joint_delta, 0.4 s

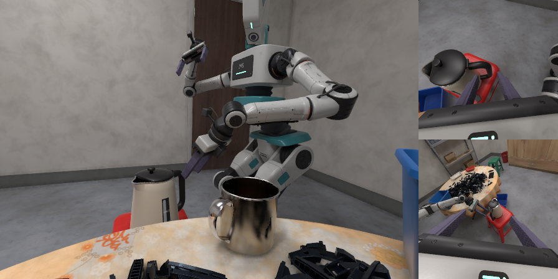R joints 67 37 -26 130 -92 89 47, 395 -43 996, 36 72 -59, 65 -65 -39, 128. L joints 13 60 -27 97 -92 56 -47, 471 283 593, 31 -53 -79, -83 -55 5, 54. Torso joints 173. Camera 661 945 823, -35 -92 -17, -94 35 3

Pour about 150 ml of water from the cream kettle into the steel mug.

L495496497497498495495500
